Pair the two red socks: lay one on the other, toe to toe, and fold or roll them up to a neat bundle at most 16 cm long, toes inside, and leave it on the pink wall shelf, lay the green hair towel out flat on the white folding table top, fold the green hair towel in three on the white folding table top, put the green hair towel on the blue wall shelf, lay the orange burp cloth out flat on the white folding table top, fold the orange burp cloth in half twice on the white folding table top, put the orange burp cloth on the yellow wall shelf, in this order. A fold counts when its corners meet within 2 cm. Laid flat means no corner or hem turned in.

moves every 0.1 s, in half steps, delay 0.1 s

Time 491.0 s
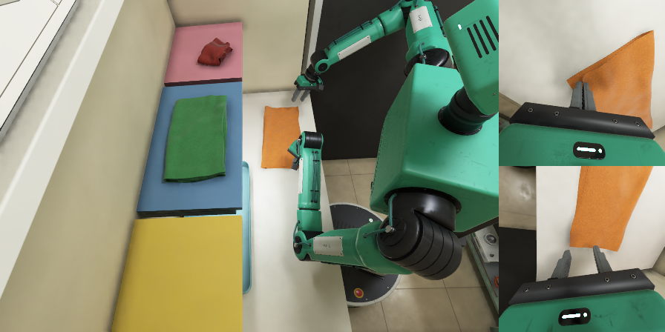C560 R540743480462592489416461463044e643648495 L532757400482597516427476565002e535730302

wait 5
L498492500512500510500e491498486
L495486503523502520500
L493482504528502523500
L493482504528500523500
L493480506530500522500
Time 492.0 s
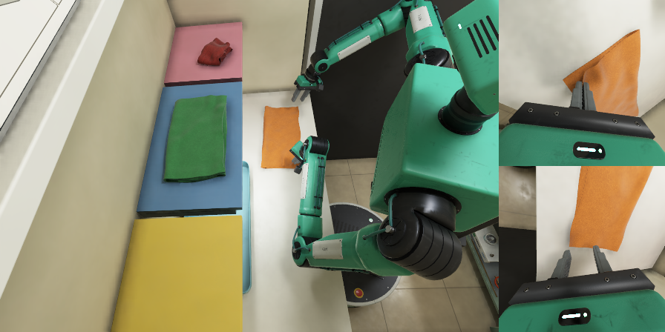C560 R540743480462592489416461463044e643648495 L531755401471591530432458560002e534730297

L493482506530500524500
L491480506530502524500e495502466
L491480506530502524500
L490478508530502526500e513508466
L490476510530502526500e537516465
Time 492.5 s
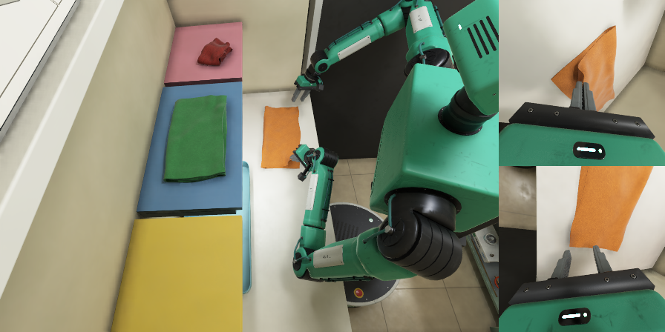C560 R540743480462592489416461463044e643648495 L528750403453572551444431546002e534731287

L492478508530502526500e549520464
L491480506530500526500e553518464
L493484504530500526500e558518465
L497490503528502523500e559516469
L502500498510502508500
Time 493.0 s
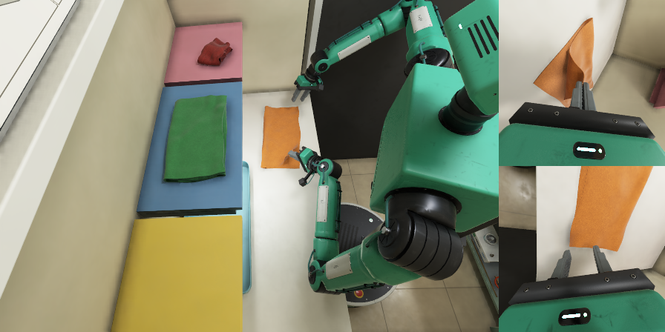C560 R541743480462592489416461463044e643648495 L526745406441544567463411526002e546735278

L507508492492500493500
L511514487485498487500
L517522484482498485500
L518524482482498484500
L517524484482498484500
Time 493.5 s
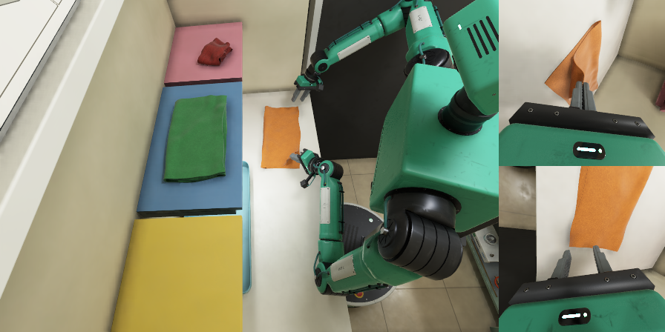C560 R540743481462592489416461463044e643648495 L529749403443553563458415532002e551737277

L515524486480498484500
L511524487478498484500e499500525
L510520488476498485500
L508514490477498487514
L508506492486498491507
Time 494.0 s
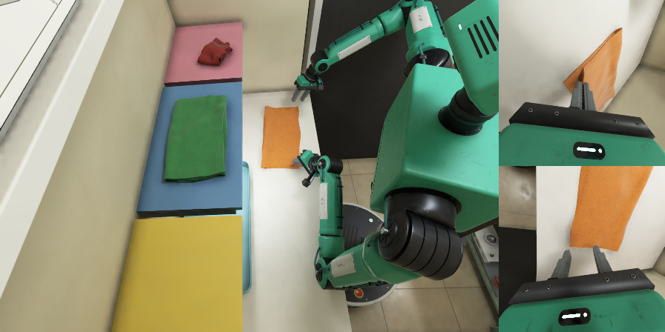C560 R540743481462592489416461463044e643648495 L532755400451571551446430546003e552737281

L505498495495498497503
L505494495
L503490495500500500504
L507488492
L510484490500500500504
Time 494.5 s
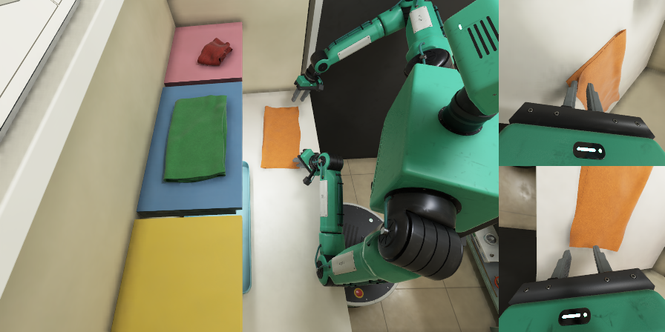C560 R540743480462592489416461463044e643648495 L533755399453574547444433549019e553737283

L515478484e499498496
L518474482500500500503
L522470479
L521472477
L515480484
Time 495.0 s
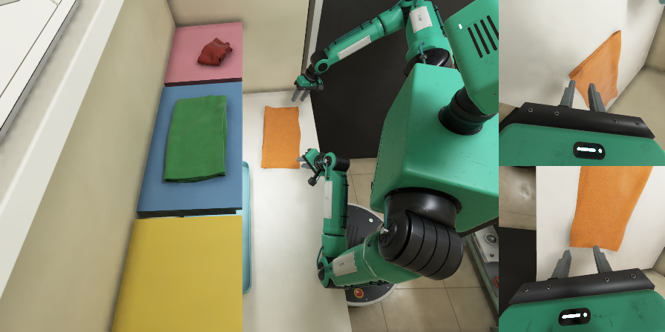C560 R540743480462592489416461463044e643648495 L537749396453574547444433549026e554737282

hold
hold
L500498498
R502496498
R502488498e496490501 L502490498e495492503
R502474498e496476501 L502476498e495476503
